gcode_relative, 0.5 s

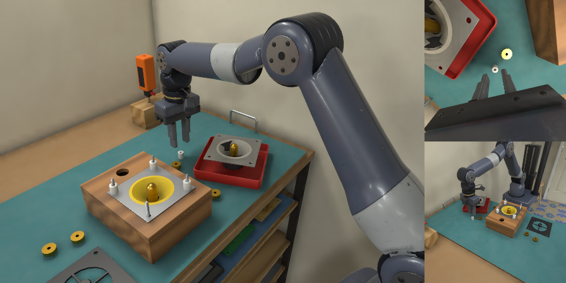R 650 -1 70, 0 0 -100, 0 100 0, 30. Camera 67 421 511, 62 -58 -53, -68 -73 0

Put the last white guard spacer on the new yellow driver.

G91 G1 X0.0 Y-0.1 Z-36.0 A-0.1 B0.2 C-3.8 S29.7
